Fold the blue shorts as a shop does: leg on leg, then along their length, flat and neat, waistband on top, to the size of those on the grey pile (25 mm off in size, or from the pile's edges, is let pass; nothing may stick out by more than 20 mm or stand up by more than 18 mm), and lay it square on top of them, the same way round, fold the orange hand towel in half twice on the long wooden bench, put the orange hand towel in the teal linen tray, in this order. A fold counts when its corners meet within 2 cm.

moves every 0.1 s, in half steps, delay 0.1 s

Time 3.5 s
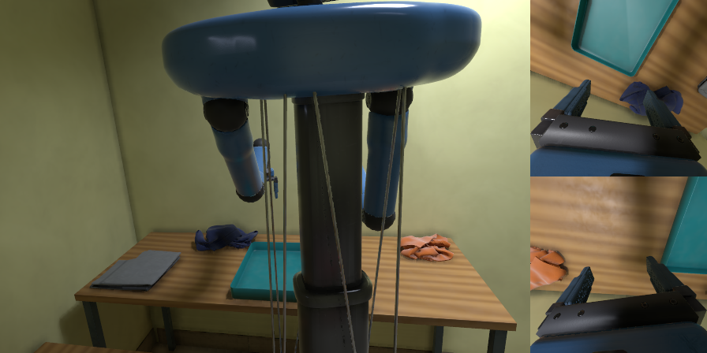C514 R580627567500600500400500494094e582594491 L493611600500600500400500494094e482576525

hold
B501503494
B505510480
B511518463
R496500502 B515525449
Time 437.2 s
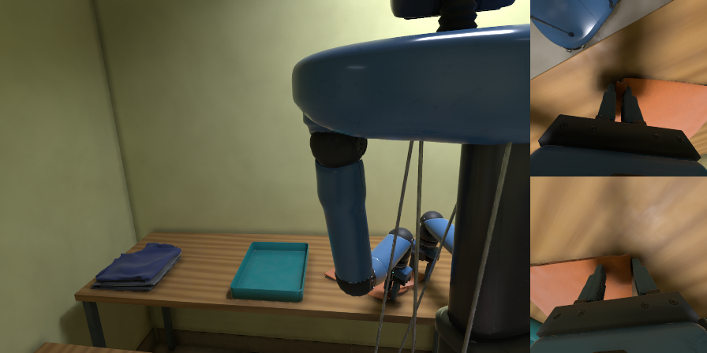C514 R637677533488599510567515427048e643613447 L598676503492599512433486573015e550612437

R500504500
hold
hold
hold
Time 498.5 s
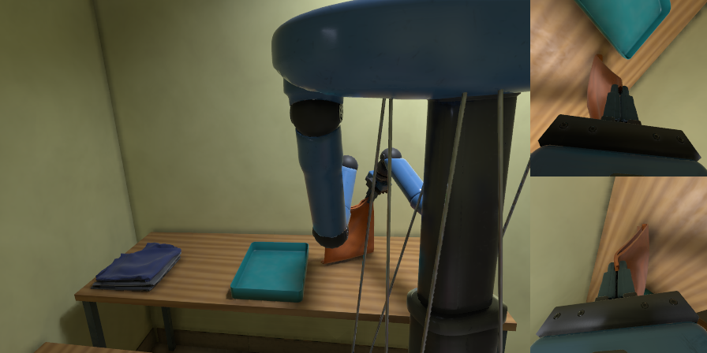C514 R603615580480588544535548419007e629594483 L558615560482588545464452580005e540593466

R512530471492500497500 L513528470492500497500
R512530471492500497500 L512528471492500497500
R512526471492500497500 L512528471492502497500
R512528471492500497500 L511528473492500497500
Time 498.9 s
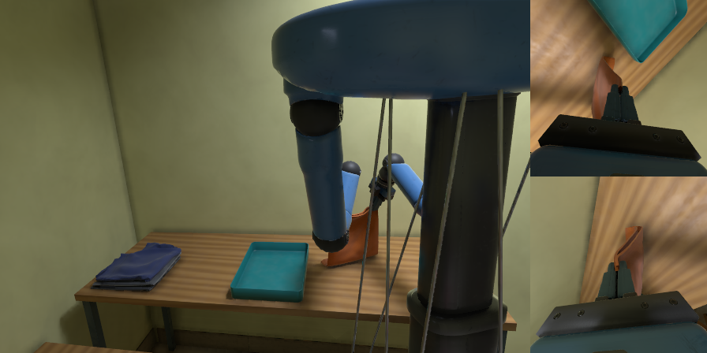C514 R606622574482591538536542417007e630596478 L561622554484591539463458583005e539594462

R509528472492500497500 L511530473492500497500
R511530470492500497500 L511530473491500495500
R511532470492500497500 L511530473491500495500
R512530471492500497500 L511530473492500497500
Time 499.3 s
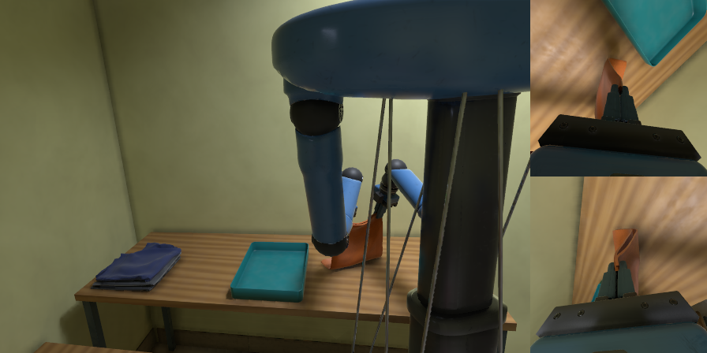C514 R608629568484593533537537415007e631597473 L563628548487593534462464585005e538595459

R511530473492500497500 L511530473492500497500
R511530473491500495500 L513530474492500497500
R511532473491500495500 L511530476492500497500
R511530476492500497500 L511532473491502495500
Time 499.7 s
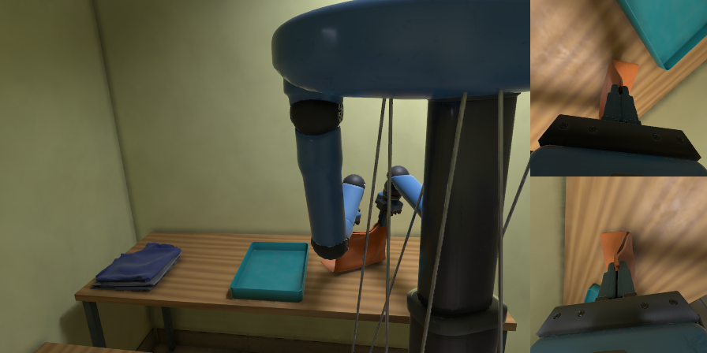C514 R611635562487595528538531413007e632598469 L566635542489595529461469587005e538596456

R511530476492500497500 L511532473491500495500
R513530474492500497500 L513530474492500497500
R513530474492500497500 L513530474492500497500
R513526477492500497500 L510528477492500497500
